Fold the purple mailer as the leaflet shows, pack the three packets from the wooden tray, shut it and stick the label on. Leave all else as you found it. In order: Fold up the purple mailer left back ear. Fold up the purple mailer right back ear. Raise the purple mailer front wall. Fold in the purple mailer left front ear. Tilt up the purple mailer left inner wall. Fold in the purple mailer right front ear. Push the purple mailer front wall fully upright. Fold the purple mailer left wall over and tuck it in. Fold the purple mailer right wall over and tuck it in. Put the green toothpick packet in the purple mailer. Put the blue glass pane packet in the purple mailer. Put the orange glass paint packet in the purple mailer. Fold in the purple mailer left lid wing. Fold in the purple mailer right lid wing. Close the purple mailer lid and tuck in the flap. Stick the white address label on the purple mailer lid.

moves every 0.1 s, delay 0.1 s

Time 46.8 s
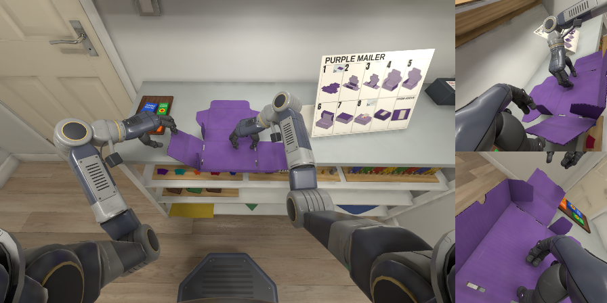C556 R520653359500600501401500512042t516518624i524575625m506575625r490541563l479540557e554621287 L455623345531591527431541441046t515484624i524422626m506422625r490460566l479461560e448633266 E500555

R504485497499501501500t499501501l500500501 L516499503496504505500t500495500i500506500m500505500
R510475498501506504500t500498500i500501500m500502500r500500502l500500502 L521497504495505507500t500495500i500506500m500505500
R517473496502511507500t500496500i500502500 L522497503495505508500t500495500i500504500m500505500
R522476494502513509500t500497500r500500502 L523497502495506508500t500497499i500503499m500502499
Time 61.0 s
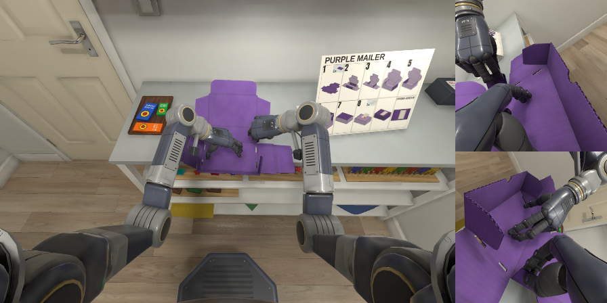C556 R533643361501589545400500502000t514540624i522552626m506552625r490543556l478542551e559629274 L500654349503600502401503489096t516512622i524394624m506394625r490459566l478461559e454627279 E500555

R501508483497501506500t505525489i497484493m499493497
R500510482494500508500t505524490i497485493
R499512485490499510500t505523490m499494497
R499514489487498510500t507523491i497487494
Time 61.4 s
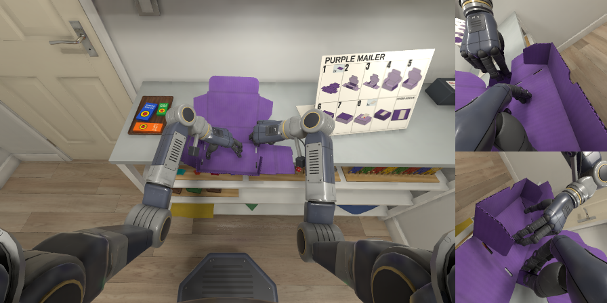C556 R533644356494590543400492504000t513539624i523551626m506552625r490543556l478542551e559632268 L500654348503600502401503489096t515511622i524394624m506396625r490459566l478461559e454627279 E500555

R499515493486498510500t508522491m500494497 Lm499515502
R498516495487499508500
R497515496490499506500t507521492 Lm499514502
R498510498t507520492 Lm499513502
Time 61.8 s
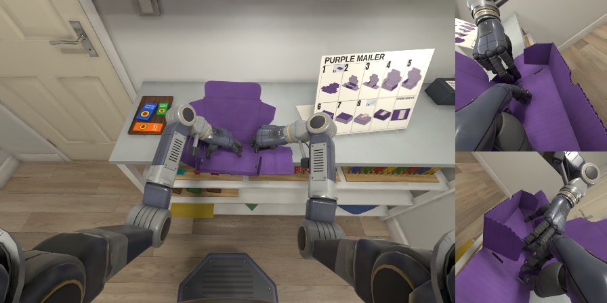C556 R532649352480594528403478505000t513540624i525552626m506553625r490543556l478542551e560631270 L500654349503600502401503489096t515511622i524394624m506397625r490459566l478461559e454627279 E500555

R499506499497499501500 Lm499512502
Ri494485493
Lm499511502
Lm499510502
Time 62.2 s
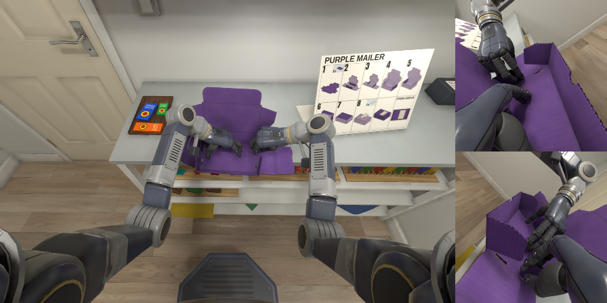C556 R532651352477594524403475505000t513541624i524553626m506554625r490543556l478542551e560631271 L500654349503600502401503489096t515511622i524394624m506397625r490459566l478461559e454627279 E500555

Rt508519492 Lt501496501m499510502
Lm499509503
Lm498508503
hold
Lm498507502
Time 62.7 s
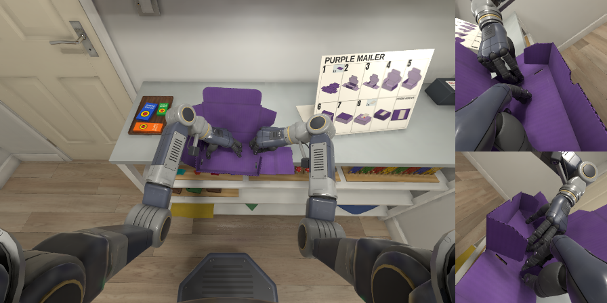C556 R532651352477594524403476505000t513541623i523553626m506554625r490543556l478542551e560631271 L500654349503600502401503489096t515510622i524394624m507397626r490459566l478461559e454627279 E500555

Lt501497501
Rt509518493 Lm498506502
hold
Lm498505502
hold
Lm498504502
Lm498504501
Lm498503501
hold
Lm498502501
Rt510518493i496483493 Lt502498501
hold
Lm498501502
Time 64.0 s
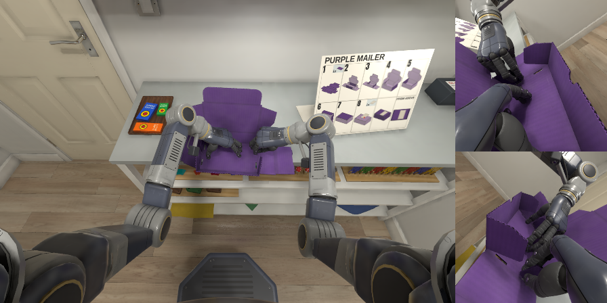C556 R532651352477594524403476505000t514541624i522553626m506554625r490543556l478542551e560631271 L500654349502600502401503489096t515509623i524394624m506396625r490459566l478461559e454627279 E500555

R499504500i501484493
Lt502499500
Lm498500501
hold
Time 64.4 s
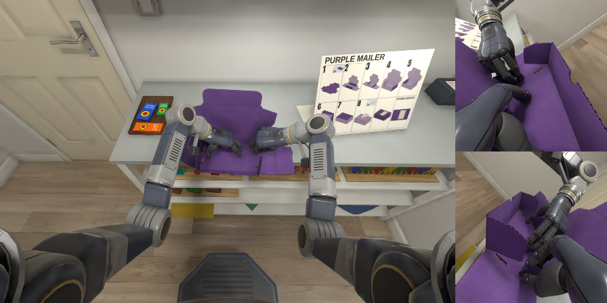C556 R532651352478594524403476505000t516540624i525552626m506553625r490543556l478542551e560631271 L500654349502600502401503489096t515509623i524394624m507396626r490459566l478461559e454627279 E500555

Lm497499501
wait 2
Lt502499500m497499501
Rt506520492i493484492 Lm497498501
hold
R499503498497501500500t504513495i496489495m500496498 Lm497498501
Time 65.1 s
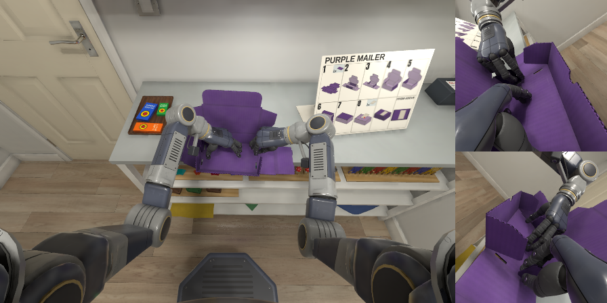C556 R532651352478594524403476505000t516540624i525552626m506553625r490543556l478542551e560631270 L500654349502600501401502489096t515509623i524394624m506395625r490459566l478461559e454627279 E500555

R501505497494506499500t502503500i502496499m500499500 Lm497498501
R503506495490509498500t501498500i503500500m500501500
R502505493486509498500t502498500i502503500m500502500 Lm497497501
R501504494484507499500t502498499i502506500m500503499
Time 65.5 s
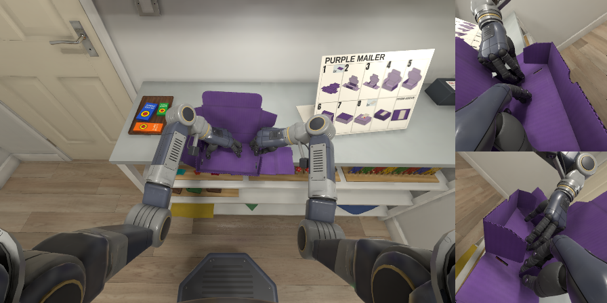C556 R533651351481596520403478514000t514537625i525551626m506554626r490543556l478542551e560631270 L500654349502600501401502489096t515508623i524394624m506395625r490459566l478461559e455627279 E500555

R500504494482506499500t502496500i501508500m500505500r500499500l500500501 Lt503499501
R500504493484505499500t501487499i500514500m500513500r500498504l500499501
R500506495490503499500t500484500i500514500m500515501r500499505l501498505
R500507497t499489500i498512500m500511500r500498508l500499503
